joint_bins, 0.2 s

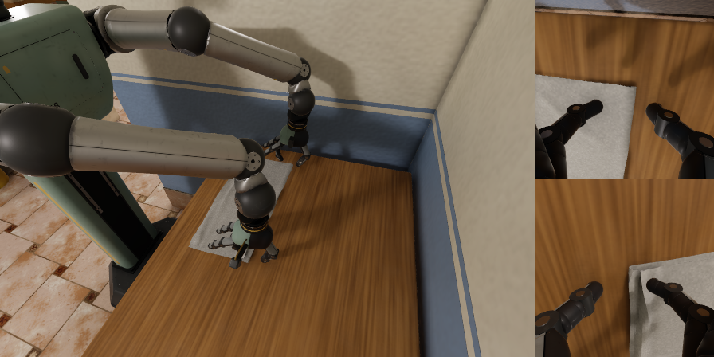R joints 96 3 -129 53 -66 33 -38, 635 -113 38, -13 -1 -99, -99 0 13, 46, tips 0 -33 145, 23 102 129, 0 31 146, -23 102 129. L joints 99 -15 133 61 63 32 42, 630 259 37, -14 1 -99, 99 -1 -14, 46, tips 0 32 145, 23 -103 129, 0 -31 147, -23 -99 132. Torso joints 715. Camera 809 -389 641, -27 64 -72, 94 33 -6

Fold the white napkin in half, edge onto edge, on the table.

139 135 135 143 121 127 131 121 128 126 128 128 128 128 128 130 128 128 128 128 140 123 124 141 136 127 126 121 128 130 128 128 128 128 128 126 128 128 127 127 128
